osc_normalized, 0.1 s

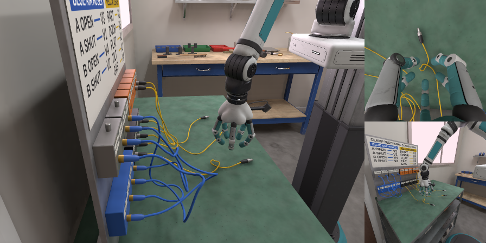R 473 322 115, -3 -9 -99, 76 64 -9, 50, tips 0 -33 147, 32 -10 147, 19 27 146, -19 26 147, -31 -10 147. Base. Camera 638 1001 520, 1 -90 -45, -100 -1 1

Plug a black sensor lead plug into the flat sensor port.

[-0.019, -0.012, -0.025, -0.007, 0.093, 0.126, 0.37, 0.000, 0.000, 0.000, 0.000, 0.000, 0.000, 0.000, 0.000, 0.000, 0.000, 0.000, 0.000, 0.000, 0.000, 0.000, 0.000, 0.000, 0.000]
